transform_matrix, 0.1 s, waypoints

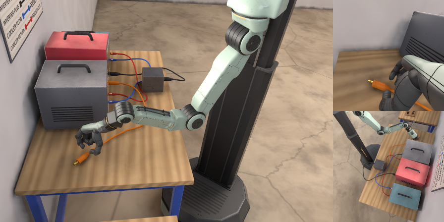R 614 -380 839, 37 2 -93, 0 -100 -2, 19, tips 22 30 129, 23 83 130, 8 53 90, -13 48 79. Base. Camera 1158 296 1725, -69 -39 -61, -55 83 8
matrix: 0.929 -0.004 0.370 0.614 -0.012 -1.000 0.019 -0.380 0.370 -0.022 -0.929 0.839; gripper: 0.019; thumb: 0.022 0.030 0.129; index: 0.023 0.083 0.130; middle: 0.008 0.053 0.090; ring: -0.013 0.048 0.079
base: 0.000 0.000 0.000

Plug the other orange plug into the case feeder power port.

matrix: 0.926 0.012 0.377 0.623 0.003 -1.000 0.023 -0.386 0.377 -0.020 -0.926 0.836; thumb: 0.023 0.030 0.129; middle: 0.008 0.052 0.089
base: 0.000 0.000 0.001
